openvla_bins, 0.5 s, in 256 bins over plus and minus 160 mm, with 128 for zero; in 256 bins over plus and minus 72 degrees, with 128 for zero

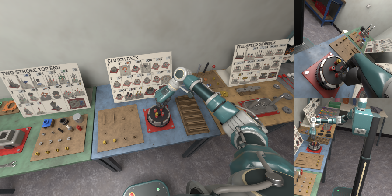R 88 50 734, 1 59 80, -91 33 -24, 0, tips 16 40 123, 17 53 124, 7 45 63, -10 43 56, -22 42 51. Base. Head -11 53. Camera 1527, 0 -60 -80

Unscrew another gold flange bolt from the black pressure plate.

128 128 128 128 128 128 27 128 118 129 127 140 129 128 128 132 128 127 131 128 127 130 128 128 128 128 128
